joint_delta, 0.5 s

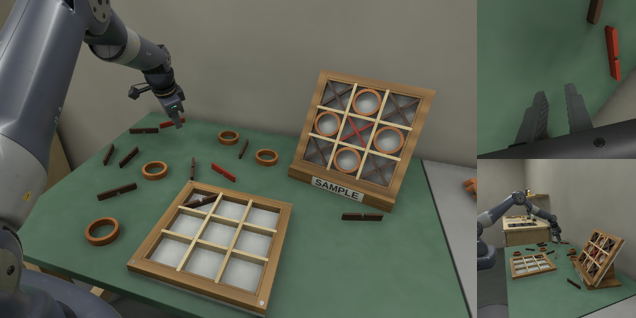R joints -12 64 51 -6 46 -122, 729 130 70, 34 0 -94, 64 73 23, 22. Torso joints 525. Base. Camera -3 -308 506, 78 25 -57, 32 -95 2

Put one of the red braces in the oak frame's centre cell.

R461649224473568528500 B500500500
